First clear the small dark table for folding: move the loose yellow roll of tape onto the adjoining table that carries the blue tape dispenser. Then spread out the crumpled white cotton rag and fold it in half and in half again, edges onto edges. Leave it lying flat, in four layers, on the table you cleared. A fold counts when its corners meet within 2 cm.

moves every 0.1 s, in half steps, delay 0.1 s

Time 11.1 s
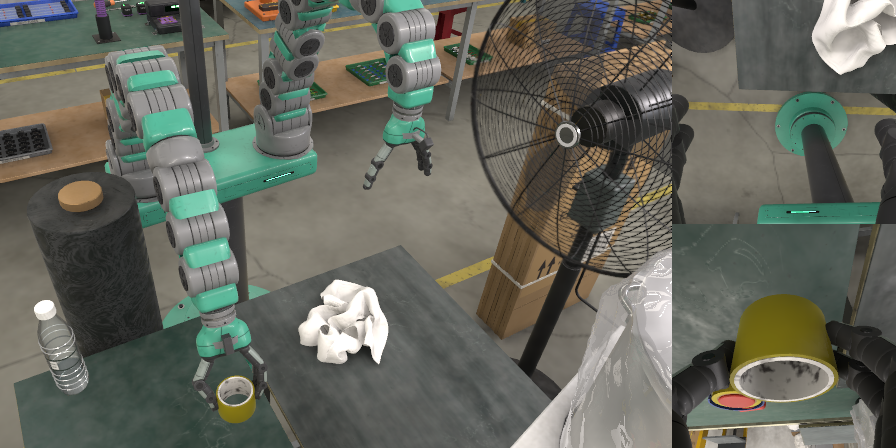C539 R468722401519589459591500542056t500462645i512535646m488535646e432619473 L546670509500600500413500451126t500575645i512426647m488426647e514584560

R456566495
R485568499
R497552499
R500530500
R501514502
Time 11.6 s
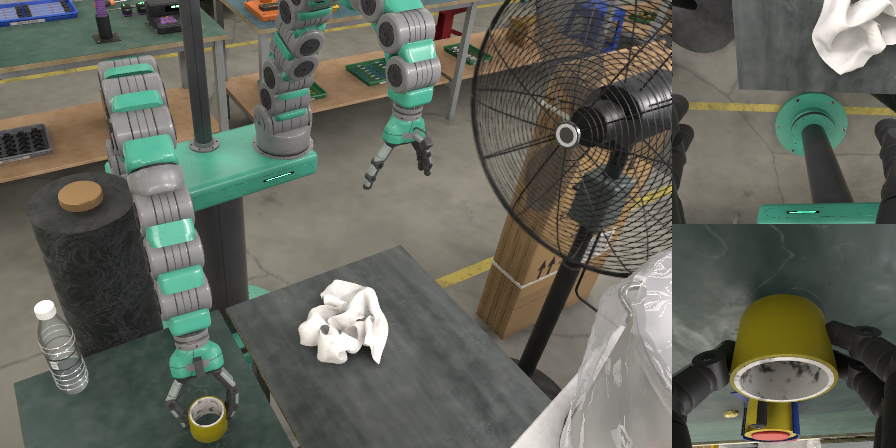C539 R457736399517590459592500539056t500462645i512535646m488535646e427627467 L546670509500600500413500451126t500575645i512426647m488426647e513584560

hold
hold
hold
R500502500
R500508500
R500510500
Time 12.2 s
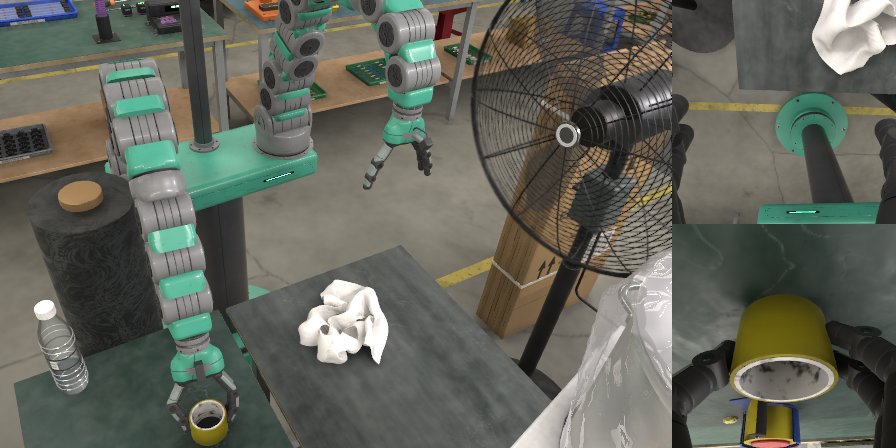C539 R457738399517590459592500539056t500462645i512535646m488535646e428628467 L546670509500600500413500451126t500575645i512426647m488426647e513584560

R500512500
R500512500
R500514500
R500500500
hold
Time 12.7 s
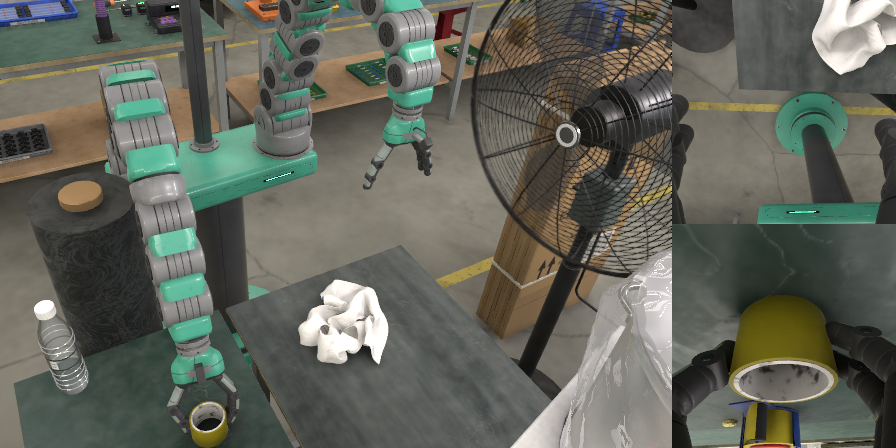C539 R457739399517589459592500539056t500461645i512534646m488535646e428630466 L546670509500600500413500451126t500575645i512426647m488426647e513584560

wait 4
Rt500512498i500491499m500491499
Rt500499500i500499500m500499500
Ri500501500m500501500
Rt500499500i500502500m500502500
Rt500499500i500502500m500502500
Rt500498500i500503500m500503500
Rt500492500i500510500m500509500
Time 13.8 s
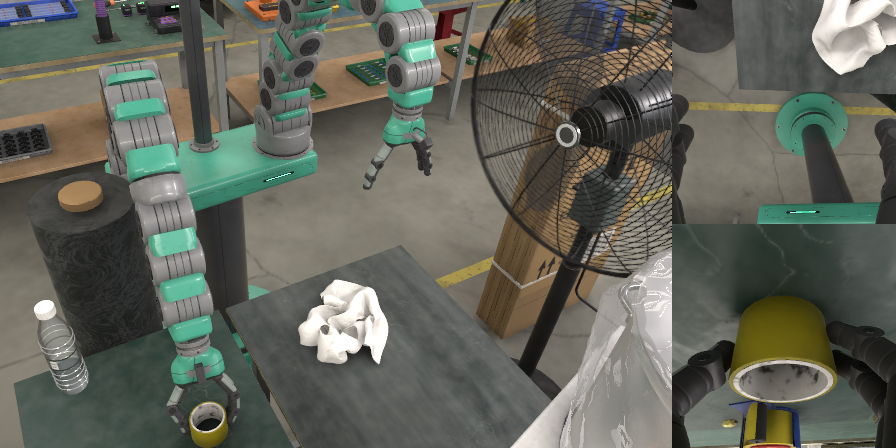C539 R457739399517590459592500539062t500458645i512537646m488537646e428630466 L546670509500600500413500451126t500575645i512426647m488426647e513584560

Rt500487500i500515500m500514500
Rt500490500i500514500m500513500
hold
hold
Ri500501500
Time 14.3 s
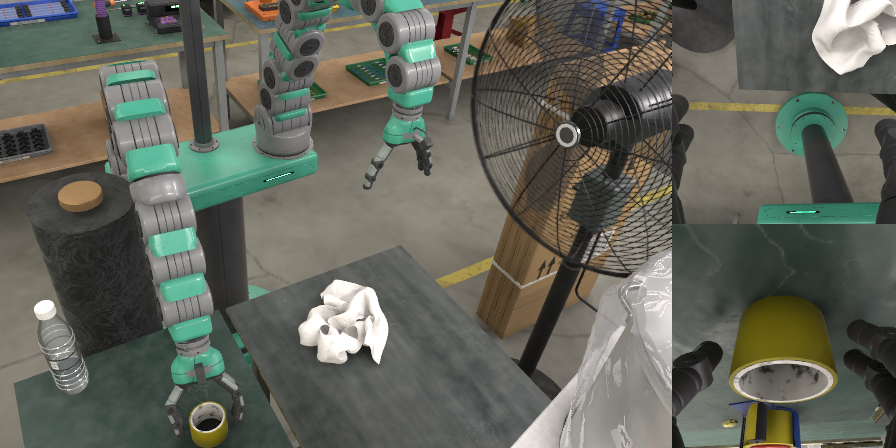C539 R457739399517590459592500539089t500447645i512553646m488552647e428630466 L546670509500600500413500451126t500575645i512426647m488426647e513584560

hold
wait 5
R499494503
R496482508
R494466513
R493450517
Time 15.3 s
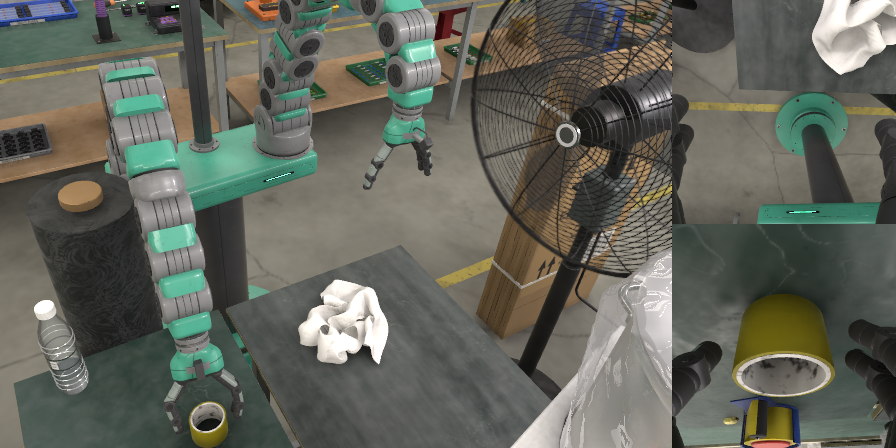C539 R457737400517590459592500539089t500446645i512553646m488553647e428628467 L546670509500600500413500451126t500575645i512426647m488426647e513584560

R490436522
R490430527
R491446524
R496474512
R499494503
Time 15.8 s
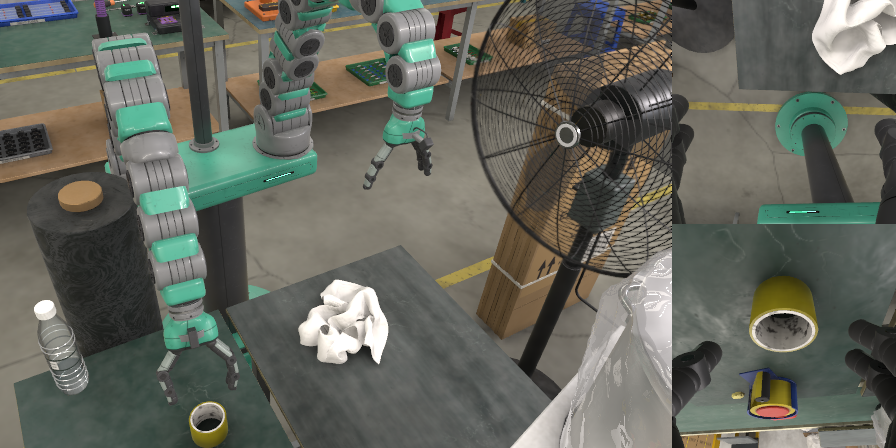C539 R454722406517589459592500539089t500446645i512553646m488553647e424616475 L546670509500600500413500451126t500575645i512426647m488426647e514584560

hold
R500500500
R515500508504504499500t500506500i500494500m500494500
R544498517508510497500t500512500i500488500m500489500
R573498529510516499500t500512500i500488500m500488500
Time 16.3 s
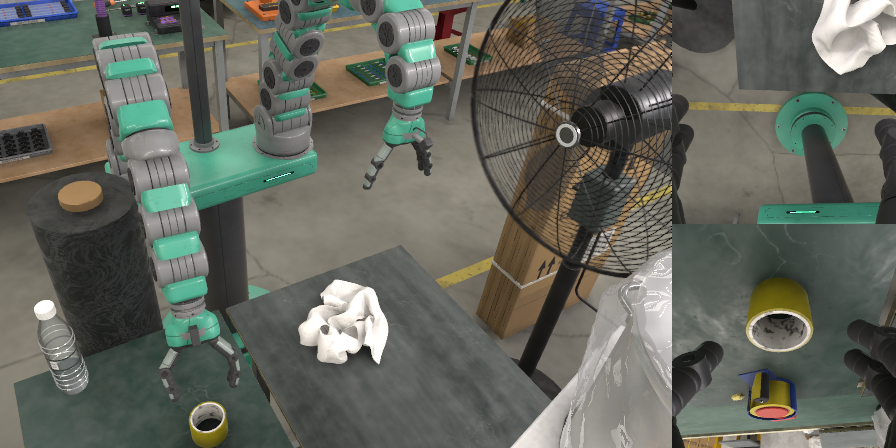C539 R456722407517590460593499537084t500449645i512550646m488550647e424616476 L546670509500600500413500451126t500575645i512426647m488426647e513584560

R590496536515522499500i500488500m500488500
R599494539516524499500t500504500i500488500m500488500
R600496541516524499500t500503500i500488500m500488500
R602498540516524497500t500507500i500488500m500488500
R600500541516524497500t500512500i500490500m500490500
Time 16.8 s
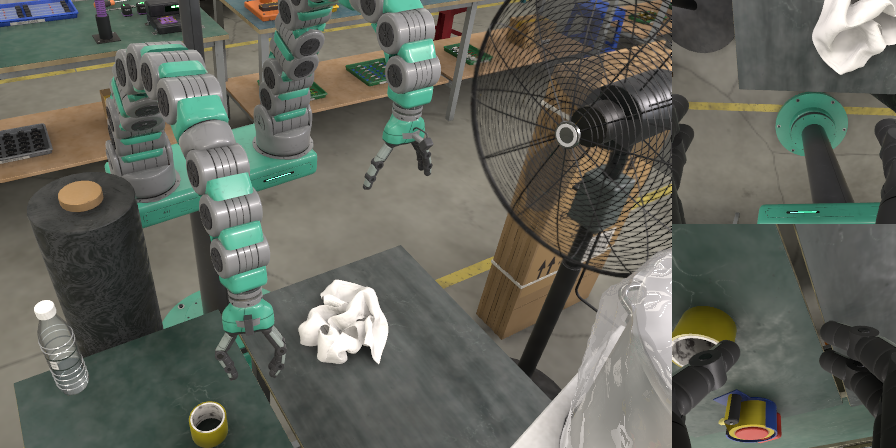C539 R480721417510595469598495517054t500460645i512532647m488532647e445617482 L546670509500600500413500451126t500575645i512426647m488426647e513584560

R599496539516524497500t500512500i500495500m500495500
R600496541516524499500i500499500m500499500
R601496538516524497500t500504499i500494499m500494499
R600498541516524497500t500501500i500498500m500498500
R599496539516524497500t500503500m500498500
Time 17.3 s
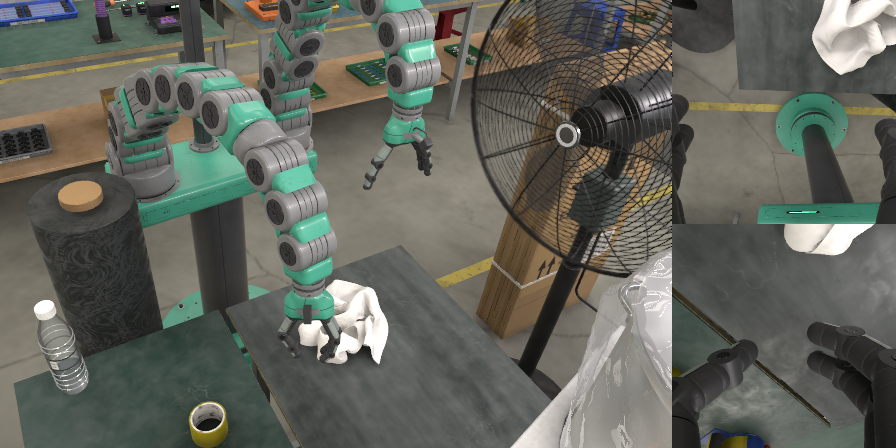C539 R506720428506598481600492494033t500473645i512523646m488523646e463623484 L546670509500600500413500451126t500575645i512426647m488426647e513584560

R600500541518522498500t500510498i500494499m500494499
R592498537516522499500t500500501i500500501m500500501
R578504531516522499500t500500501i500501500m500501500
R568508528515518499500
R569522530511510503500i500502500m500502500e556576492
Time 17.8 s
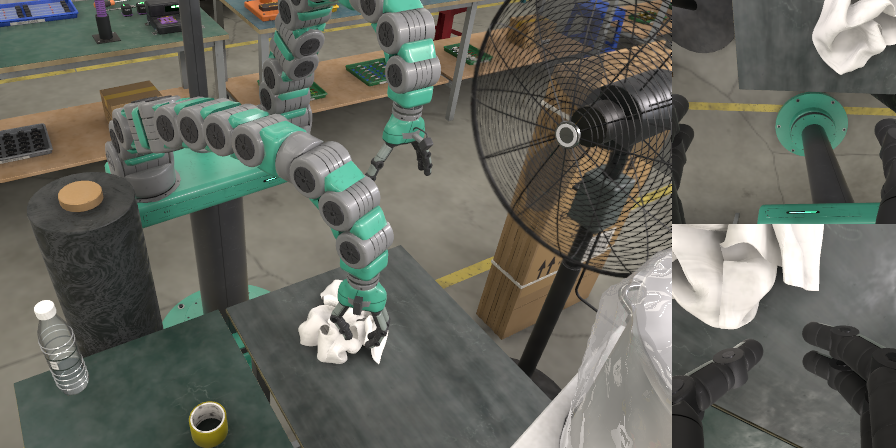C539 R529720438504600495596494473028t500476646i512521647m488522647e477636481 L546670509500600500413500451126t500575645i512426647m488426647e513584560

R564528529506502506500e565582504
R545526521504500505500e553576508
R529520511503500503500e540568506
R521518512503500503500e542572513
R512512511501500504500e533556517
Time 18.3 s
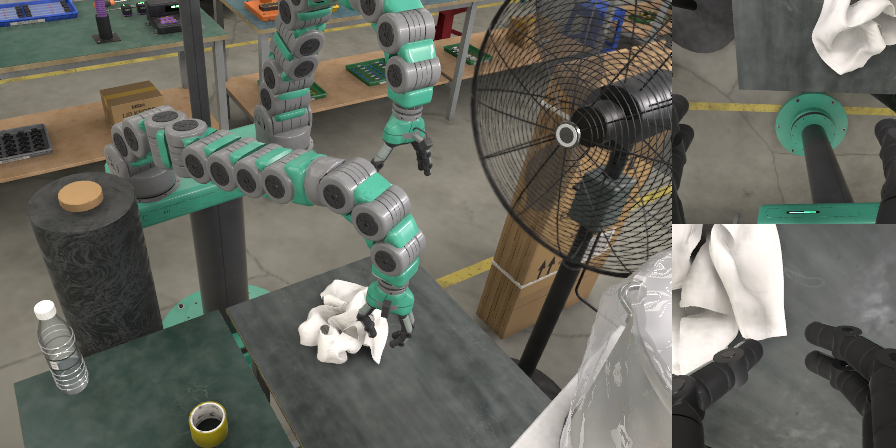C539 R542726444500600500595500470029t500476646i512523646m488523647e490655481 L546670509500600500413500451126t500575645i512426647m488426647e513584560

R502510506e516530511
hold
hold
R499500498 L500500500
hold
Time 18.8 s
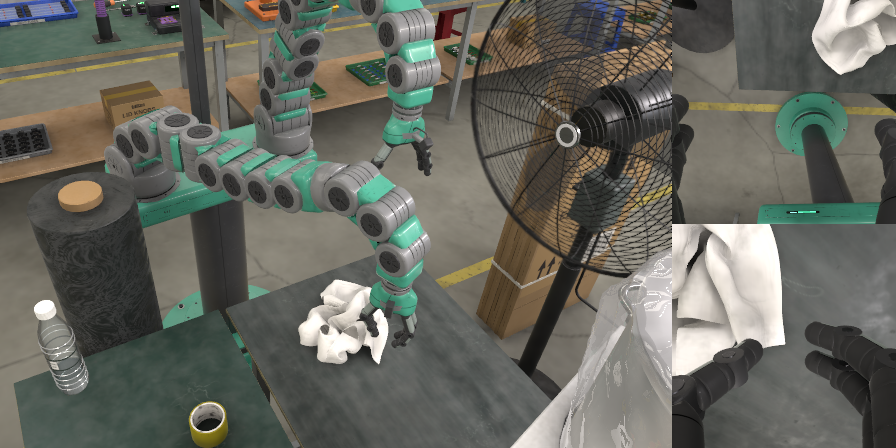C539 R542727445499600501595502470029t500476646i512523646m488523647e495662483 L546670509500600500413500451126t500575645i512426647m488426647e513584560

R501506497
R504522494499500498500e504496505 L500500500
R508538491497502497500
R505540496
R505534496 L500500500
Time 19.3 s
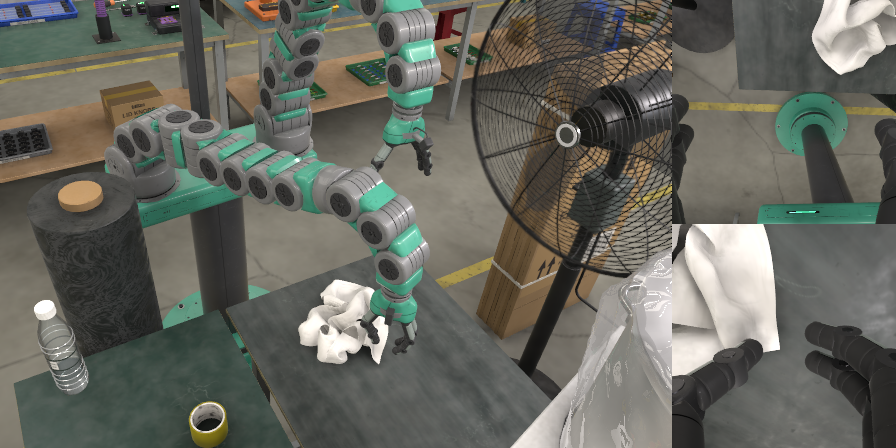C539 R543733443500600499595500469029t500476646i512523646m488523647e495662484 L546670508500600500413500451126t500575645i512426647m488426647e513584560

R502532499500500500500
R503528497501500502500
R501524497
R498524501503500501500
R499510503
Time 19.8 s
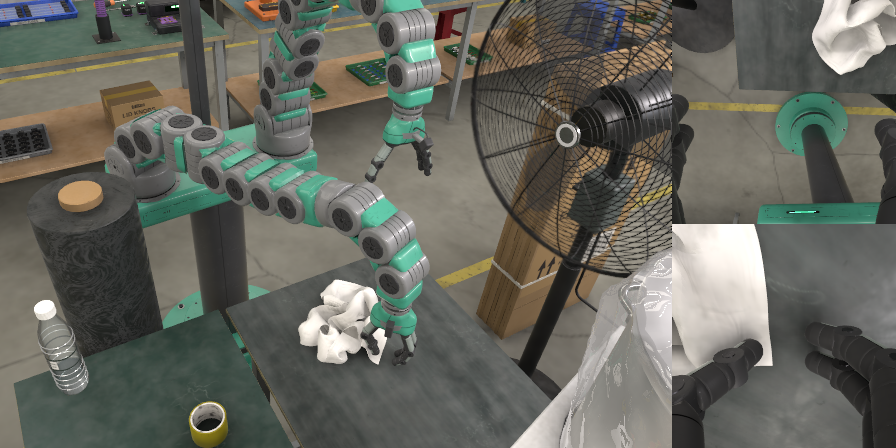C539 R544740443499600500595501469029t500476646i512523646m488523647e496669483 L546670509500600500413500451126t500575645i512426647m488426647e513584560

hold
Rt500499500
hold
R498500501501500502500
R496494501t500498500e502508499
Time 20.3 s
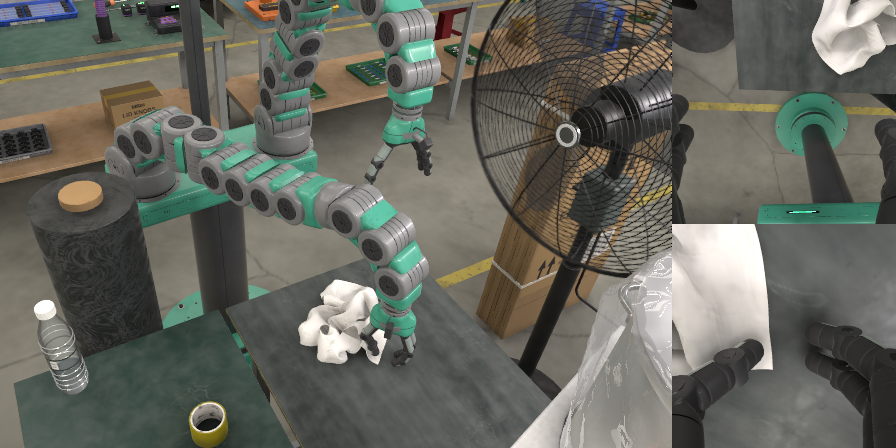C539 R544741443499600500595501469029t500477645i512523646m488523646e496670483 L546670509500600500413500451126t500575645i512426647m488426647e513584560

R495488504501502502500t500499500e499478504
R491486505e493446504
R486494502e487444500
R487506504e487462498
R492510503e491480497
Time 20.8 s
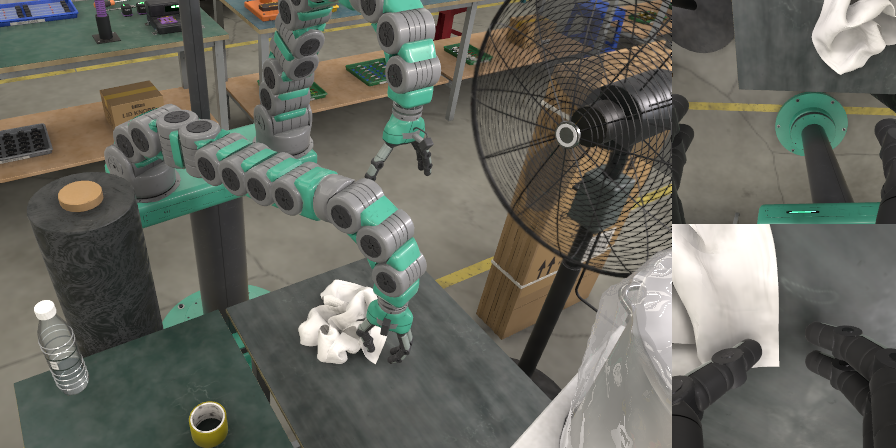C539 R541739444498600501595502468030t500475645i512523647m488523647e495664483 L546670509500600500413500451126t500575645i512426647m488426647e513584560

R496516501
R499510498
hold
hold
Rt500501500
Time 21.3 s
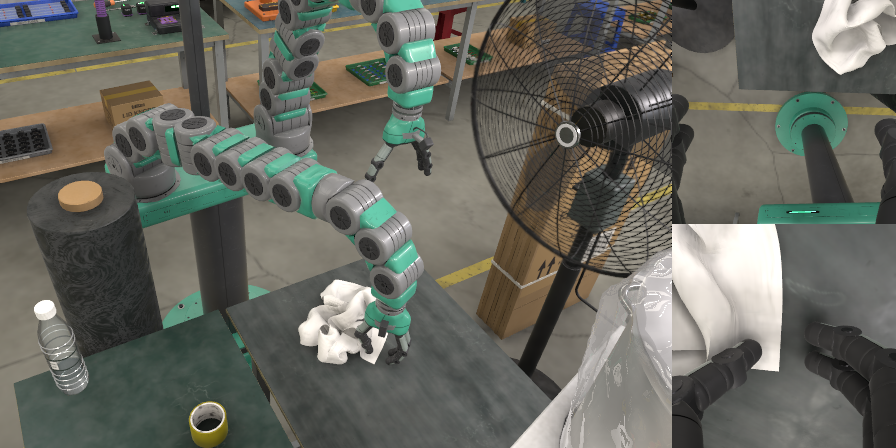C539 R541741444498600501595502469030t500475645i512522646m488522646e494661482 L546670509500600500413500451126t500575645i512426647m488426647e513584560

Rt500502500i500499500m500499500
R498506501t500505500i500496500m500496500
R494506502t500505500
R492504503t500505500i500496500m500496500
R491504503t500505500i500495500m500495500
R491504503t500505500i500496500m500495500
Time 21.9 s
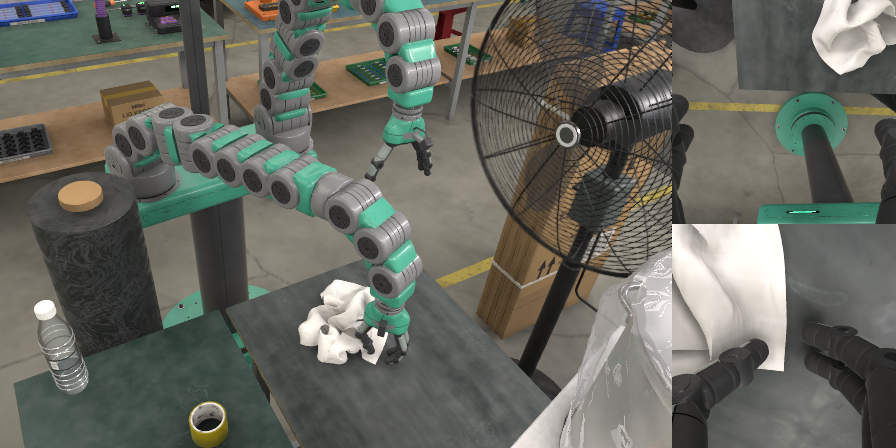C539 R540741444498600500595502469023t500481646i512519646m488522647e493660483 L546670509500600500413500451126t500575645i512426647m488426647e513584560

R491506503t500505500i500496500
R491504503t500505500i500496500
R491504503t500505500i500496500m500493499
R491504503t500505500i500496500
R492504503t500505500i500495500m500494500
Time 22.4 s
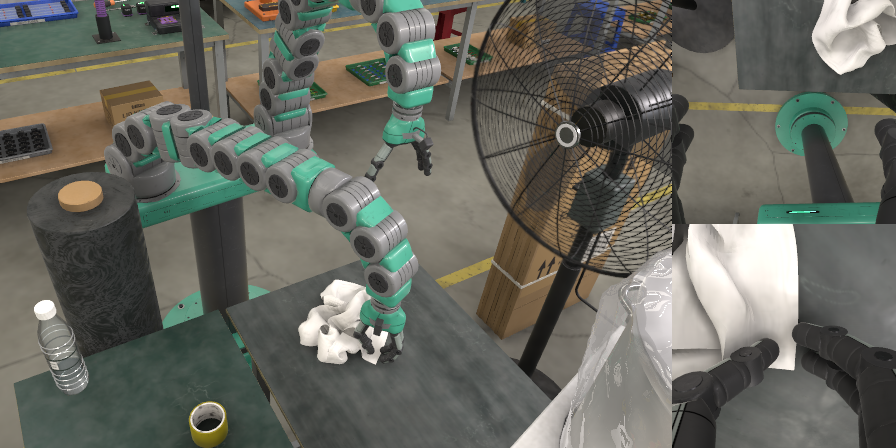C539 R538741445498600500595502469011t500489645i512513646m488519647e492656483 L546670509500600500413500451126t500575645i512426647m488426647e513584560

R492504503t500505500i500495500
R492504503t500505500i500495500m500495500
Rt500505500i500495500m500493499
Rt500505500i500494500
R496504501i500494499m500493499
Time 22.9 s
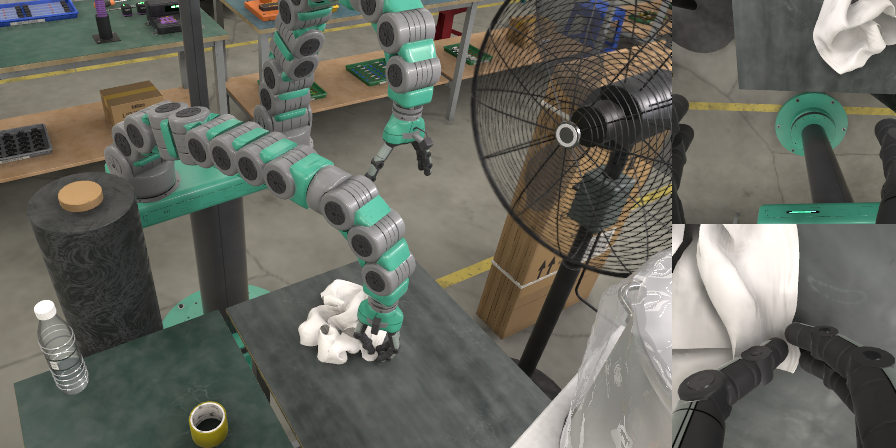C539 R537741445498600500595502469001t500495646i512509647m488517647e491654483 L546670509500600500413500451126t500575645i512426647m488426647e513584560

Rt500504499i500493499m500494499
Ri500492499m500495500
Rt500503499i500491499m500495500
Ri500492498m500495500
Rm500493499
Rm500493499
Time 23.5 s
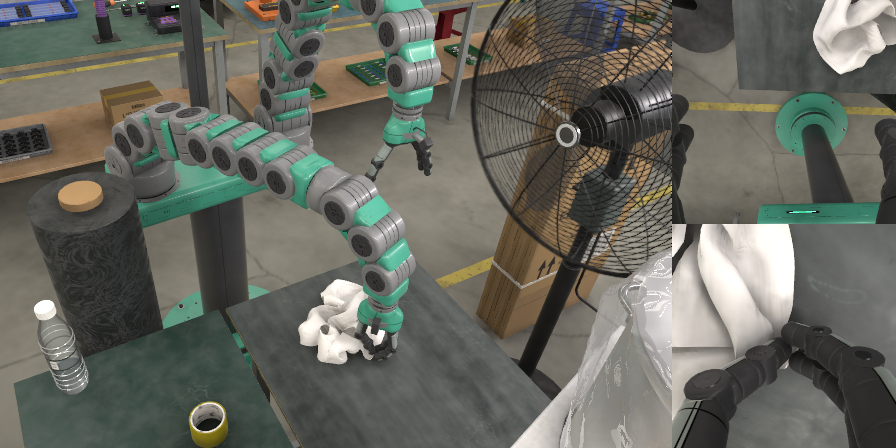C539 R537740445498600501595502468000t500497646i512506648m488510648e491654483 L546670509500600500413500451126t500575645i512426647m488426647e513584560

R496498501m500492499
R496490501i500496498m500496498
R499482503t500507497i500493497m500493497
R501478502t500513493i500489495m500490495
R500474500t500517490i500485493m500486493
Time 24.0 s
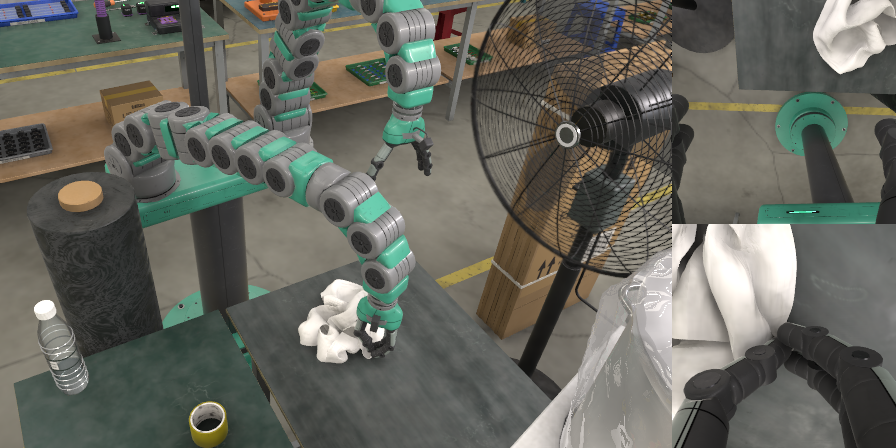C539 R537738446498600501595502468000t500497646i512503648m488506647e491653483 L546670509500600500413500451126t500575645i512426647m488426647e513584560

R498472501
R495466504t500515492i500486493
R491458505m500490495
R489452506
R489452506
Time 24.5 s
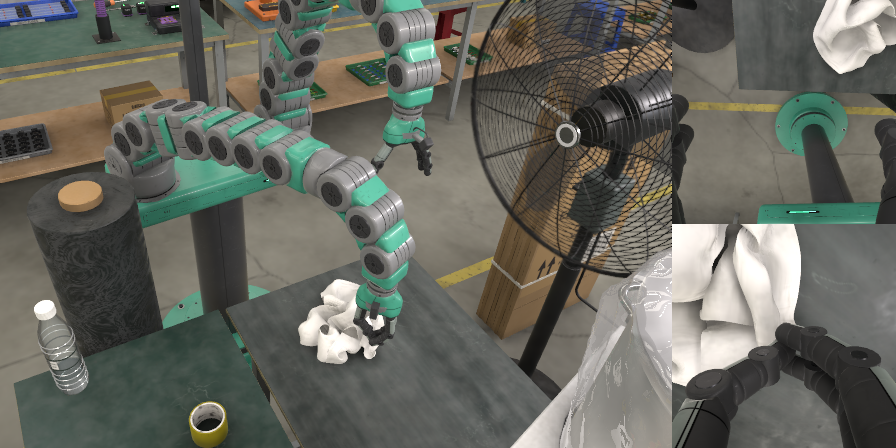C539 R535729446498600501595502468000t500499645i512502647m488504646e489647485 L546670509500600500413500451126t500575645i512426647m488426647e513584560

R493466504t500495501i500502500m500502501
hold
Ri500501499
Rt500499500
Rm500499500
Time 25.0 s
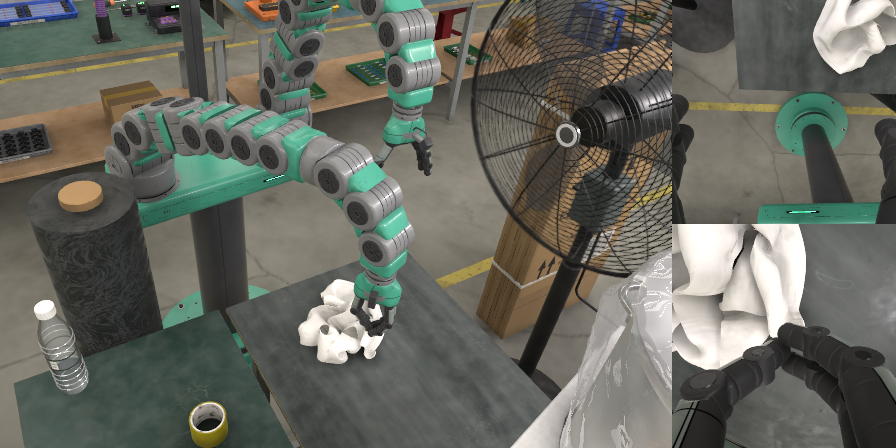C539 R534723447498600501595502468000t500496645i512504647m488505647e487642485 L546670509500600500413500451126t500575645i512426647m488426647e513584560

Rt500500499i500499500
hold
Rt500501500
Rt500501500i500499499
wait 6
Rt500500499
Ri500499500
hold
Rt500501499m500499499
Ri500499499
Rm500499499
Rt500502499
Rt500501500
R504506499t500494501i500506501m500505501
R506512498t500485501i500515501m500514501
R508514497500502500500t500481501i500520501m500516501
R508512497t500485500m500515500
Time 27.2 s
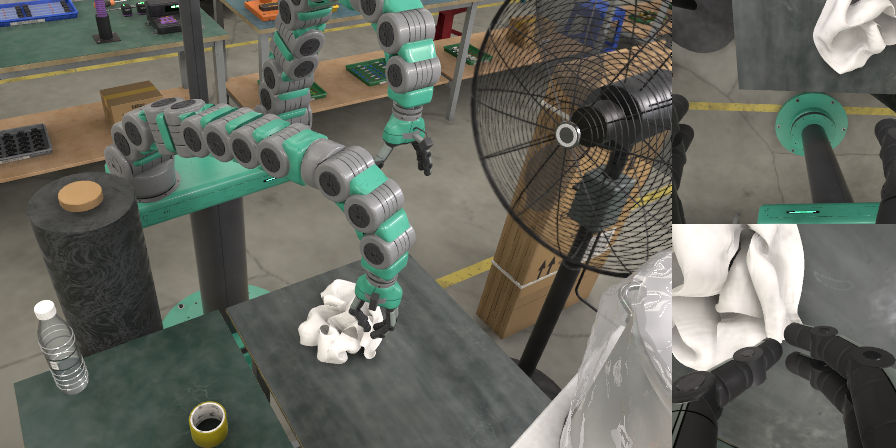C539 R535725447498600501595502468008t500487645i512511647m488511647e488643485 L546670509500600500413500451126t500575645i512426647m488426647e513584560

R509514497t500493500i500508500
R509514497499502498500
R508514499
R508512499500502500500
R508514497
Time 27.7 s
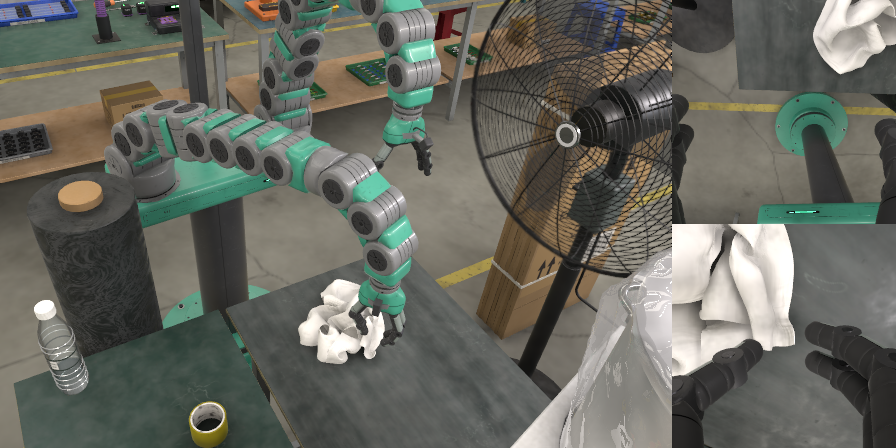C539 R537728446498600501594502467029t500476645i512523647m488523646e490647485 L546670509500600500413500451126t500575645i512426647m488426647e513584560

R508514497
R506516498
R506520498499502498500
R503526497
R500528500
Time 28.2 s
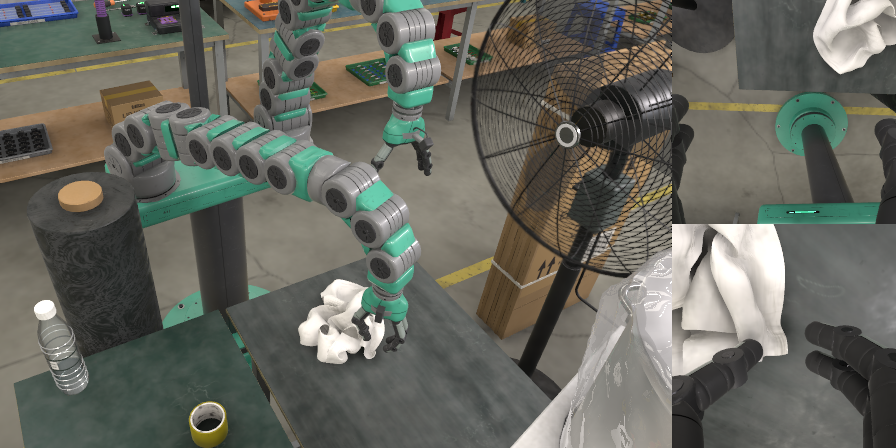C539 R539732446498600501594502466030t500476645i512523647m488523646e491652484 L546670509500600500413500451126t500575645i512426647m488426647e513584560

R498532501
R498530501
R500528500
R500524500
Rt500498501
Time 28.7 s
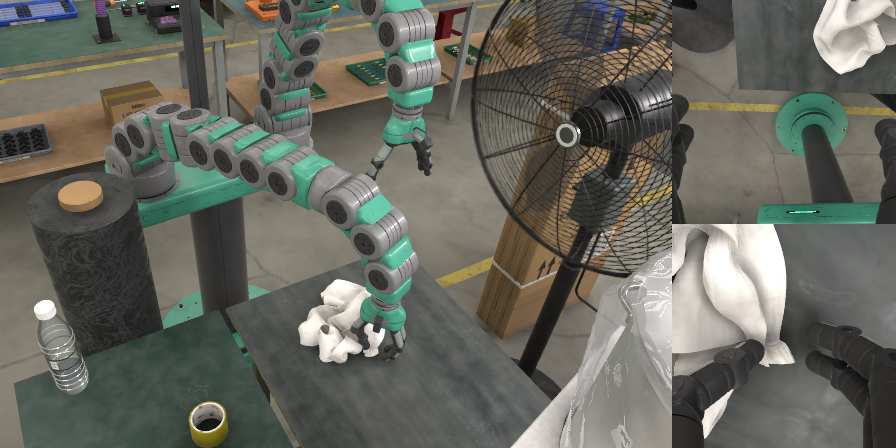C539 R539740446498600501594502465028t500478645i512523647m488523646e492655483 L546670509500600500413500451126t500575645i512426647m488426647e513584560

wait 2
Rt500497502
Rt500496502
R500510500
hold
Rt500495502
R498508501t500503501i500494500m500495500
R496506501t500504501
